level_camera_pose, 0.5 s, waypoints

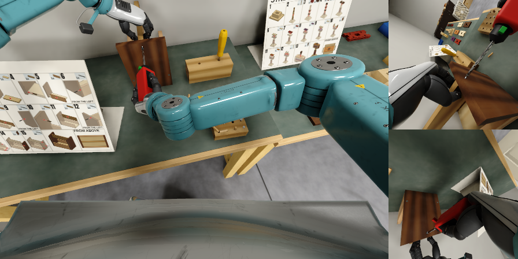R -139 370 349, -22 2 97, -68 71 -17, 35, tips 16 22 124, 21 71 125, 4 72 125. L -183 363 545, -4 95 31, -98 3 -22, 11, tips 15 -35 123, 20 -61 125, 5 -62 124. Base. Head 0 62. Camera 1363, 0 88 47, 100 0 0
R465592337478502597432571483035t500500500i500500500m500500500 L454591386496595531402503478011t500500500i500500500m500500500 B500500500 E500500

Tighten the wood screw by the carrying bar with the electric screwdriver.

R465592338478502597432571483021t506547478i499468487m501481493 L452592386496595530402503478000t508461479i499531484m500515493
